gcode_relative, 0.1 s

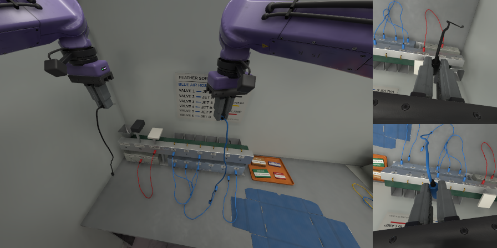R 450 -105 578, 4 1 -100, -22 98 0, 13. L 491 260 594, 3 0 -100, 16 99 1, 12. Base. Head 0 38. Camera 138 -1 787, 79 0 -62, 0 -100 0

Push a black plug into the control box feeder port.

T1 G91 G1 X0.0 Y0.0 Z0.0 A0.0 B0.0 C0.0 S0.1
T2 G91 G1 X0.0 Y0.0 Z0.0 A0.0 B0.0 C0.0 S0.0
M100 (base) 8.5 -0.1 -2.0
